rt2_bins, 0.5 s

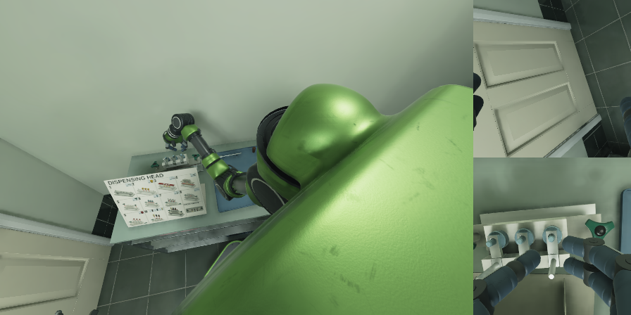R 670 -290 223, 17 -8 -98, -61 -79 -5, 21, tips 0 -20 145, 12 18 146, -12 18 146. L 427 422 110, 68 18 -71, -68 -18 -71, 126, tips 0 75 145, 12 -74 147, -12 -74 147. Base. Head -52 55. Camera 78 -57 919, 35 -45 -82, -79 -61 0

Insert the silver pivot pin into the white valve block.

0 109 95 127 82 127 169 213 128 128 128 128 128 128 128 128 128 128 128 128 128 128 128 0 128 128 128 128 128 128 128 128 128 128 128 128 128 128
